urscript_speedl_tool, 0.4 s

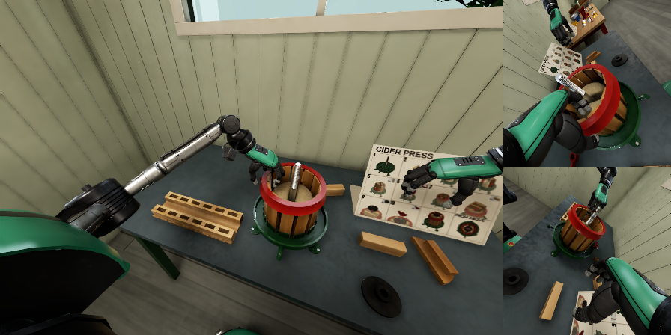R 454 359 298, 0 100 0, -86 0 51, 65, tips 15 6 124, 21 87 126, 4 87 126, -13 87 122, -27 89 109. L 35 393 405, 0 100 0, -100 0 7, 47, tips 15 -16 124, 23 -78 125, 6 -78 125, -10 -41 66, -22 -39 60. Base. Camera 630, -2 63 78, 100 3 0

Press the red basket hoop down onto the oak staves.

speedl(in_tool([0.000, 0.000, 0.000, 0.00, 0.00, 0.00]), a=5) # right
rq_move(83) # right
set_thumb([0.000, 0.000, 0.000]) # right
set_index([0.000, 0.000, 0.000]) # right
set_middle([0.000, 0.000, 0.000]) # right
set_ring([0.000, 0.000, 0.000]) # right
set_little([0.000, 0.000, 0.000]) # right
speedl(in_tool([-0.001, 0.001, 0.002, 0.00, 0.00, 0.00]), a=5) # left
rq_move(153) # left
set_thumb([0.000, -0.010, 0.000]) # left
set_index([-0.002, 0.013, 0.001]) # left
set_middle([0.000, 0.012, 0.000]) # left
set_ring([0.000, 0.000, 0.000]) # left
set_little([0.000, 0.000, 0.000]) # left
set_base([0.000, 0.000, 0.000])
